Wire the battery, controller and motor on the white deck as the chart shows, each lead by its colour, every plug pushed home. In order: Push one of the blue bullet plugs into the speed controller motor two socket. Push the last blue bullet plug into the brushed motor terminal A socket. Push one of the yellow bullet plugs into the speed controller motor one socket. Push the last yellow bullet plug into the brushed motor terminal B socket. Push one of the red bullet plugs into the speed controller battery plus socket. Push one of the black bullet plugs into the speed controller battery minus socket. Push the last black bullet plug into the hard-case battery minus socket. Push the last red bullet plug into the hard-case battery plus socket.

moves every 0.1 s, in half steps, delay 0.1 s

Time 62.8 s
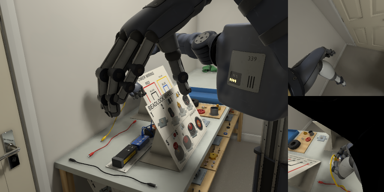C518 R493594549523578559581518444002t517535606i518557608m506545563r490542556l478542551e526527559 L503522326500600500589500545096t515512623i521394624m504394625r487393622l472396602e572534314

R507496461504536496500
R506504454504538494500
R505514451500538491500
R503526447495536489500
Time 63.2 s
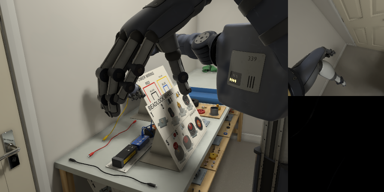C518 R495593541541574553563518424002t517535606i518557608m506545563r490542556l478542551e525528558 L503522326500600500589500545096t515512623i521394624m504394625r487393622l472396602e572534314

R501540444490534489500
R497556444487532491500
R491568446483532493500i502491494r500501500
R491578451483530497500t501508497i502489493e475526481
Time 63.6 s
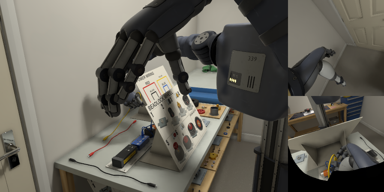C518 R495601528558573535543509410002t517535606i518557608m506545563r490542556l478542551e520533555 L503522326500600500589500545096t515512623i521394624m504394625r487393622l472396602e573534314

R493586459483528502500t501510496i503488492
R491592469485528505500t501512494i503487491
R496594478490526507500t501514493i503486490
R498576487496520506500t502515492i504484489
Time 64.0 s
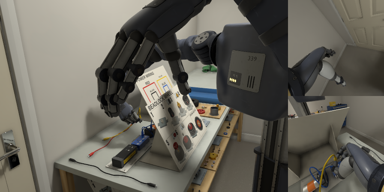C518 R494619518564575513522497403002t518534606i518557608m506545563r490543556l478542551e515540551 L503522326500600500589500545096t515512623i521394624m504394625r487393622l472396602e573534314

R500554496500512504500
R500532500500506504500
R500518500t501511495i503487492
R500508500t500507498i502491495r500501499
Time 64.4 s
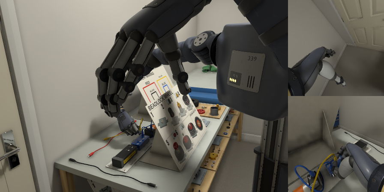C518 R493632516563577505512496401002t518535606i518557608m506545563r490543556l478542551e514546548 L503522326500600500589500545096t515512623i521394624m504394625r487393622l472396602e573534314

hold
hold
R499502498498500505500t500507497
R499506498498500510500
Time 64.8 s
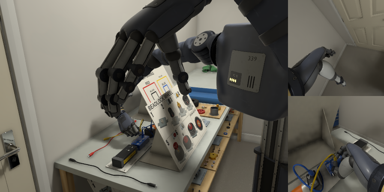C518 R493633516563578505512496401002t518534607i519557608m506545563r490544555l478542551e513546548 L503522326500600500589500545096t515512623i521394624m504394625r487393622l472396602e573534314

R499510498
R500512500499500503500
R500512500
R500512500
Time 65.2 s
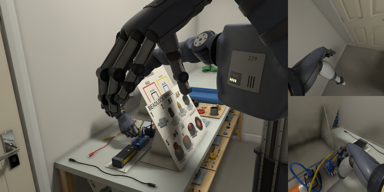C518 R493635516559581504512496401002t518534607i519557608m506545563r490544555l478542551e514546548 L504522326500600500589500545096t515512623i521394624m504394625r487393622l472396602e573534314

R500510500
R502510499t500509496i502491494
R502508499t500510495i502489493
Rt500512494i502488492
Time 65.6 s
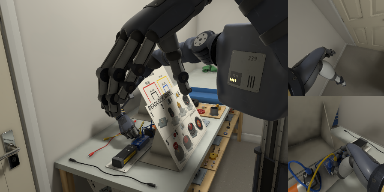C518 R493637516559581504512496401002t518534607i520556608m506545563r490544555l478542551e513548548 L504522326500600500589500545096t515512623i521394624m504394625r487393622l472396602e573534314

Rt500514493i500487491
Rt501515493i500486491
Rt502518491i504484489
hold
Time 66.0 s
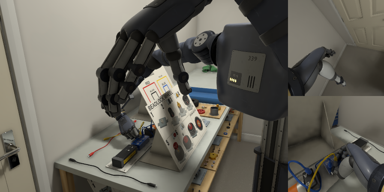C518 R493637516559581504512496401002t518534607i519556607m506545563r490544555l478542551e513548547 L504522326500600500589500545096t515512623i521394624m504394625r487393622l472396602e573534314

R500504500t501519489i504483488
R499508498t501521488i504481487
R499512498
R500516500t501521488
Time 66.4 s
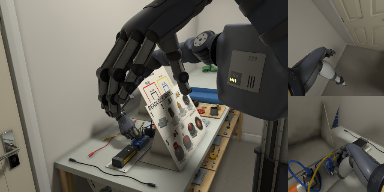C518 R493638516559581504512496401002t519534607i519556607m506545563r490544555l478542551e513548547 L504522326500600500589500545096t515512623i521394624m504394625r487393622l472396602e573534314

R502518499
R502518499
R502520499
hold
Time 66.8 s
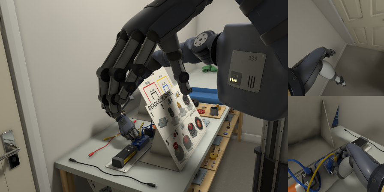C518 R493639516559581504512496401002t519534606i519556607m506545563r490544555l478542551e513549547 L504522326500600500589500545096t515512623i521394624m504394625r487393622l472396602e573534314

hold
hold
R504510498
R504502498
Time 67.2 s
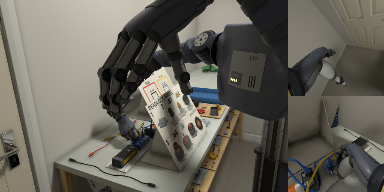C518 R492639516559581504512496401002t520534606i519556607m506545563r490544555l478542551e513549547 L504522326500600500589500545096t515512623i521394624m504394625r487393622l472396602e573534314

R504498498
R504494498t501521487
hold
hold
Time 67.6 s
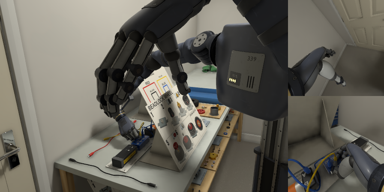C518 R492639516559581504512496401002t519534607i519556608m506545563r490544555l478542551e513548547 L503522326500600500589500545096t515512623i521394624m504394625r487393622l472396602e572534314

hold
hold
R504500498t501517490i503485490
R501502497t500506497i501495497
R496496497t500499500i500501500
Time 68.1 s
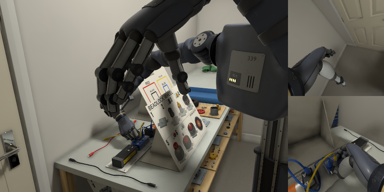C518 R493639516559581504512496401002t519534607i519556608m506545563r490544555l478542551e513548547 L503522326500600500589500545096t515512623i521394624m504394625r487393622l472396602e572534314

R491490495t500498500i500502500
R484480495499500503500t500496501i499504500
R475472495498498505500t500495501i499504500
R463472494495494516500t499495501i499508500m500499505r500498504l500499504
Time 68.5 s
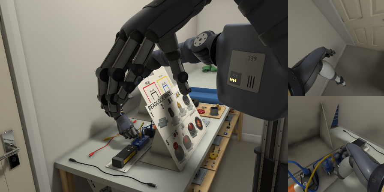C518 R489635515557582503513495401007t519530608i518560608m506545563r490544555l478542551e513547547 L503522326500600500589500545096t515512623i521394624m504394625r487393622l472396602e573534314

R453476490491492527500t499497499m500498507l500499503
R451482491487490533500t499499498m500499508r500498507l501498506
R452490493487490533500m500500506r500499503l500500503
R455494495486492534500m500500505r500498504l500500503
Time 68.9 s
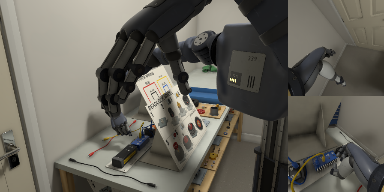C518 R480632513541591500520492402013t518527607i518566608m506543570r490541561l479540555e513545548 L503522326500600500589500545096t515512623i521394624m504394625r487393622l472396602e573534314

R460498500486494536500t500501500r500499503l500500502
R462500503486494536500r500499503
R464500504486494536500
R465502506488494535500r500500502l500500501
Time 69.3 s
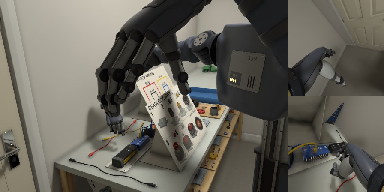C518 R469632513513599491528488405012t518528606i518566608m506543574r490540565l478540558e515543550 L503522326500600500589500545096t515512623i521394624m504394625r487393622l472396602e573534314

R464504509488496535500
R466504512486498536500
R467506514487498538500l501499501
R469508518489498537500
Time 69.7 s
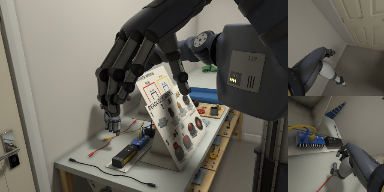C518 R461632514490598483533487407012t518528606i518566608m506543574r490540566l478540559e516542551 L503522326500600500589500545096t515512623i521394624m504394625r487393622l472396602e573534314

R470508521489498537500
R472508525489500537500
R474510524489502537500
R476510528492502538500
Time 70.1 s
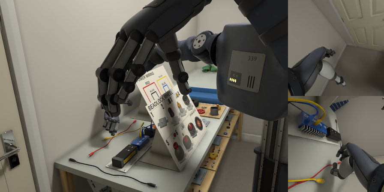C518 R454634519465590475537489408011t518528606i518566608m506543574r490540566l479539560e518542553 L503522326500600500589500545096t515512623i521394624m504394625r487393622l472396602e573534314

R477512529492502538500
R478512533493504539500
R481514534494504538500
R486516534496504533500
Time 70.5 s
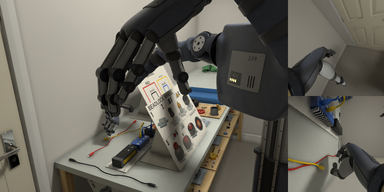C518 R447636526438573472537496407011t518528606i518566608m506543574r490540566l479539560e520545553 L503522326500600500589500545096t515512623i521394624m504394625r487393622l472396602e573534314

R489518528496502529500
R493520521497502521500
R495518513500502513500
R498512505
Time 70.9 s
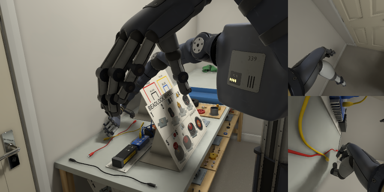C518 R445639531427563471536499407011t518528606i518566608m506543574r490540566l479539560e521550552 L503522326500600500589500545096t515512623i521394624m504394625r487393622l472396602e573534314

R501504502
hold
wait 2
R499502498500502500500
R496508497500506500500
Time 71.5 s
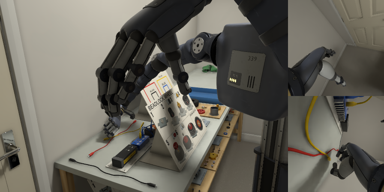C518 R445640531426562472536500407011t518528606i518566608m506543574r490540566l479539560e521552552 L503522326500600500589500545096t515512623i521394624m504394625r487393622l472396602e573534314

R496514497501508497500
R496518497501508497500
R496518500500506500500
R498520501
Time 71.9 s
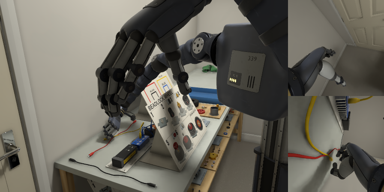C518 R444643531426563476531500405011t518528606i518566608m506543574r490540566l479539560e521554551 L503522326500600500589500545096t515512623i521394624m504394625r487393622l472396602e573534314

R500520500
R500514500
R500508500
hold
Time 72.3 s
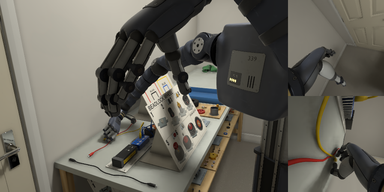C518 R444647531425562477530500405011t518528606i518566608m506543574r490540566l479539560e521557549 L503522326500600500589500545096t515512623i521394624m504394625r487393622l472396602e573534314

hold
Rt500504500i500495499
R500500500t500505500
Ri500495500
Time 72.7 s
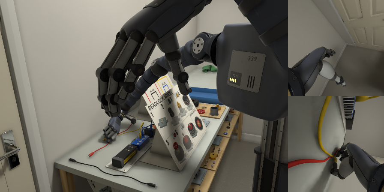C518 R444647531425562477530500405007t517531606i518563608m506543574r490540566l479539560e521557549 L503522326500600500589500545096t515512623i521394624m504394625r487393622l472396602e573534314

Ri500495500
Ri500495500
Rt500501500i501495500
Rt500499499i500499499
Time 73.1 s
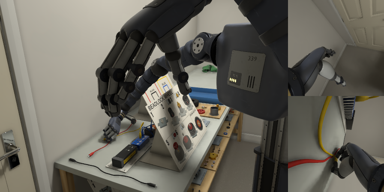C518 R444647531425562477530500405003t517533606i518559608m506543574r490540566l479539560e521557549 L503522326500600500589500545096t515512623i521394624m504394625r487393622l472396602e573534314

Rt501503498i501497497m500500498r500501498l500500498
Rt501506497i501494496m500500497r500500497l500500497
Rt501504498i501496498m500500497l501500497
Rt500503499m500500497r500500497l501500497
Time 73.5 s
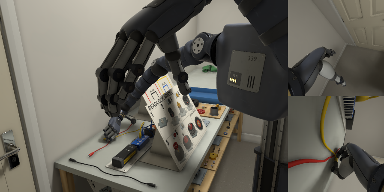C518 R444647531425562477530500405001t518534605i519558607m506543572r490540564l479539557e521557549 L503522326500600500589500545096t515512623i521394624m504394625r487393622l472396602e573534314

Ri501496499m500500497r500500497
Rm500500497l500500498
R502498499t500504499i501494498m500500497r500500497l500500498
R507486501500500496500t500506498i501493497m500500497l500500498
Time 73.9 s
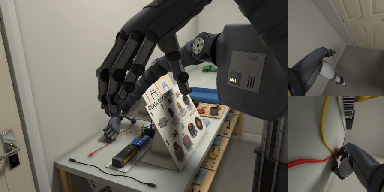C518 R444647531425562477530500405001t518534605i519557608m507543568r491540561l479539555e521557549 L503522326500600500589500545096t515512623i521394624m504394625r487393622l472396602e573534314

R514474502500502487500i501493496m500500497r499500497l500501498
R524472504501502475500t500507497i501492496m500500497r499501497l500501498
R532476502500502469500
R534482505500502464500m500501498l500501499
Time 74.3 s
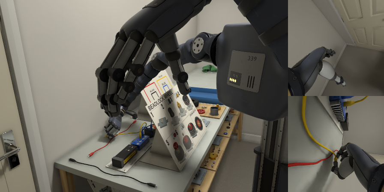C518 R448643531434572478529497404001t518534606i519557608m507544564r490540558l479540552e521551552 L503522326500600500589500545096t515512623i521394624m504394625r487393622l472396602e573534314

R534486505501500462500r500501499
R536488505501500462500
R538488506503500461500r500502499l500501499
R538488506504498462500
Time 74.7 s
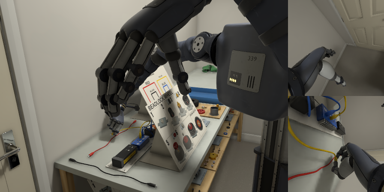C518 R457640532456587479526490404001t518534606i519557608m507545563r490541557l478541551e521544554 L503522326500600500589500545096t515512623i521394624m504394625r487393622l472396602e573534314

R540488505504496462500
R540488505506496463500
R539488503506496463500
R541486502506496463500
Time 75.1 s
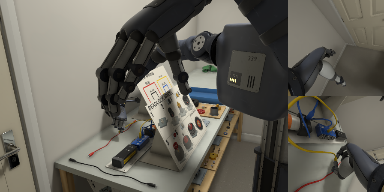C518 R466638534481597482525487404001t518534606i519557608m507545563r490543556l478542551e521541555 L503522326500600500589500545096t515512623i521394624m504394625r487393622l472396602e573534314

R544486503508494462500
R544484503509494464500
R543482501509494464500
R543480501511494463500
